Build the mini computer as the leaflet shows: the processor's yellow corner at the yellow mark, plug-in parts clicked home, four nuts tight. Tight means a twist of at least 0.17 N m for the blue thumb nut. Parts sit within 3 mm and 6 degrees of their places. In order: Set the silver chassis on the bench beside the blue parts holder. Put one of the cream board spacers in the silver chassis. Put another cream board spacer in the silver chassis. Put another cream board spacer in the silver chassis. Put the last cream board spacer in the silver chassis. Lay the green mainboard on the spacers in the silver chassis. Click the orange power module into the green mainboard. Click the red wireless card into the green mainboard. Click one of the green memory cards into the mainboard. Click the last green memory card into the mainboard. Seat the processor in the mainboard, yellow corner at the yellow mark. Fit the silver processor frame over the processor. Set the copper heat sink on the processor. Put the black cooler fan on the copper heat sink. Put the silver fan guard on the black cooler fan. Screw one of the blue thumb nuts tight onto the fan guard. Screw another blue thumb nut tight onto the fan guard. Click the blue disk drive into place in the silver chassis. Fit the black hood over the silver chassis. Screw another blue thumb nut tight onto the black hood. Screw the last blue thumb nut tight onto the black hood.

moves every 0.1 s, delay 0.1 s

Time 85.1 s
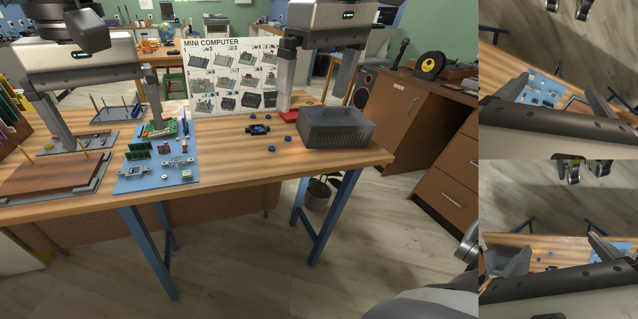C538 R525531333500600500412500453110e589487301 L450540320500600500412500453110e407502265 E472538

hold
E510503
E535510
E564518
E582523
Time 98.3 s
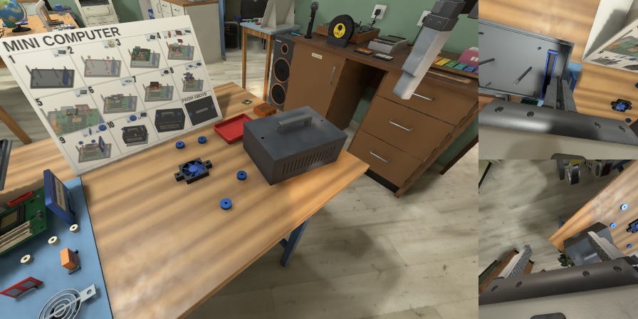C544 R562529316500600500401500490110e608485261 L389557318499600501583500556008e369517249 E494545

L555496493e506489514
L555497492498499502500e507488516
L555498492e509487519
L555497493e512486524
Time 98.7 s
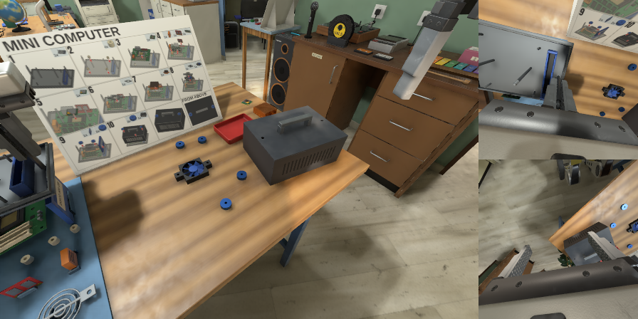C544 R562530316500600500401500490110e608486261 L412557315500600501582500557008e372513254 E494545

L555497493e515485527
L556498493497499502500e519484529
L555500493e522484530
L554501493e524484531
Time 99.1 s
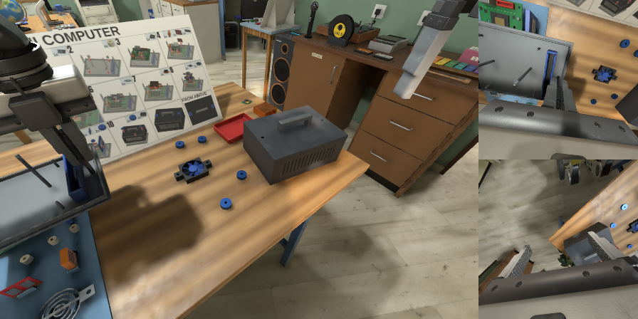C544 R562529316500600500401500490110e608485261 L435557312500600500582500558008e378507265 E494545

L553504492e528484532
L553507492498499502500e531487532
L553510492e535489531
L552512492e539491531
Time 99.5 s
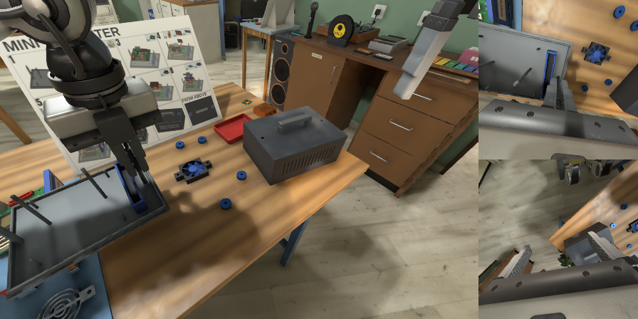C544 R562530316500600500400500490110e608485261 L458561310500600501581499558008e390503278 E494545

L548517493e539495529
L543521495e538501527
L531524497e530506521
L519524497e521508515
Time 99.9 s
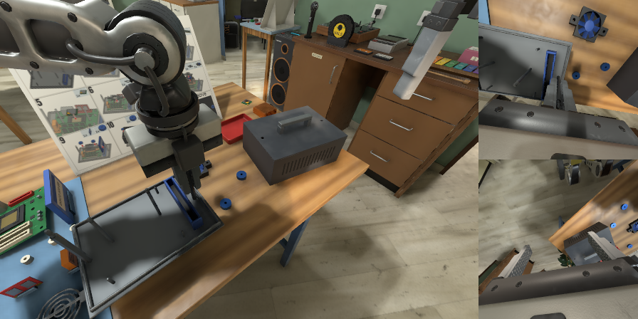C544 R562530316500600500401500490110e608486261 L477570307500600501581499558008e406502290 E494545

L509520497e513508510
L504513498498499503500e506505506
L500506499e502502503
Le501498501
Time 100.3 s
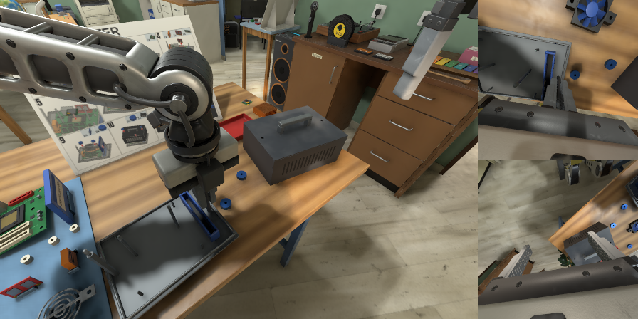C544 R562530316500600500401500490110e608485261 L481578307500600501581499559008e412505295 E494545

hold
hold
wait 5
L500500499497502502500
L500502499496504503500
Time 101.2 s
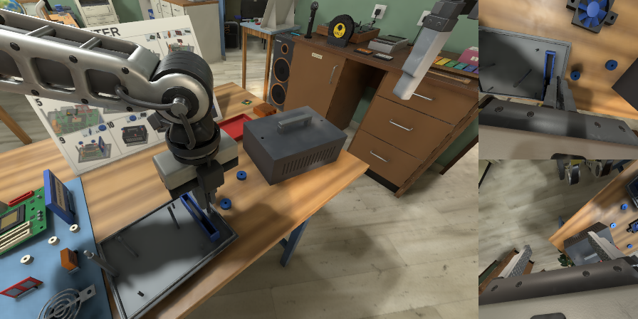C544 R562530316500600500401500490110e608486261 L481579307500600501581500559008e412506295 E494545

L500504499497505503500
L500504499498504503500
L500503499498503502500
L500502499
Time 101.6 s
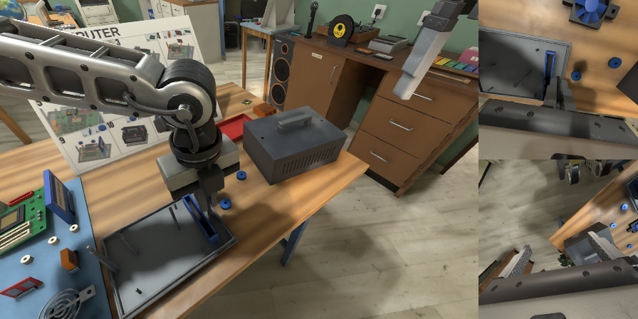C544 R562530316500600500401500490110e608486261 L481581307499600499584501554008e413507296 E494545

L499502499
L499501499498500503500
L499499499
L500499499
